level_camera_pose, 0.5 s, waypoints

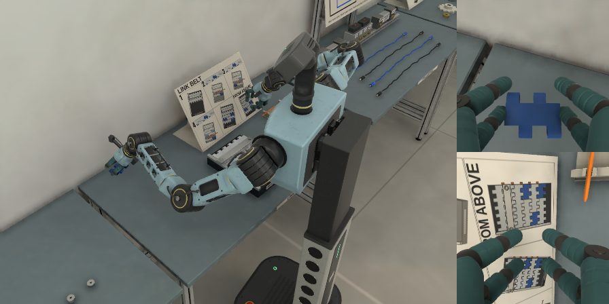R 110 1203 1677, -41 82 39, 60 57 -57, 20, tips 19 -18 131, 19 17 131, -19 18 131, -19 -18 131. L -444 1221 1280, -57 77 29, 44 0 90, 43, tips 19 30 131, 19 -29 131, -19 -36 132, -19 37 132. Base. Camera 1327, 0 67 74, 100 0 0
R527801669459582539560557443020t500500500i500500500m500500500r500500500 L389805570443577529544500590043t500500500i500500500m500500500r500500500 B500500500

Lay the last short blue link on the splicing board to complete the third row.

R529801670458582539559557443020 L391804570442577529544500590043t500500499i500499500m500534489r500465489 B399427500
